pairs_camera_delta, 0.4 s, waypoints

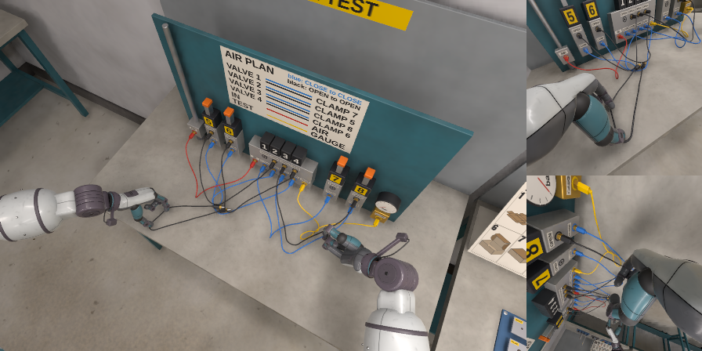R 179 166 1009, -76 -55 35, 5 48 87, 8, tips 24 38 133, 26 78 135, 9 54 93. L -385 145 1215, 26 62 74, -65 68 -34, 34, tips 22 -20 153, 23 -95 154, 9 -54 92. Base. Camera 1949, -3 -47 -88

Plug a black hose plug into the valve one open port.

R: position x=+0 y=+0 z=+0 grip=-1 thumb thumb_x=+0 thumb_y=+0 thumb_z=+0 index index_x=+0 index_y=+0 index_z=+0 middle middle_x=+0 middle_y=+0 middle_z=+0 | L: position x=-28 y=-9 z=+9 rotation rx=-0.4 ry=-2.7 rz=-5.0 grip=+35 thumb thumb_x=-3 thumb_y=+25 thumb_z=-2 index index_x=-1 index_y=-20 index_z=+0 middle middle_x=+0 middle_y=+0 middle_z=+1 | base forward=+0 left=+0 turn_left=+0.0
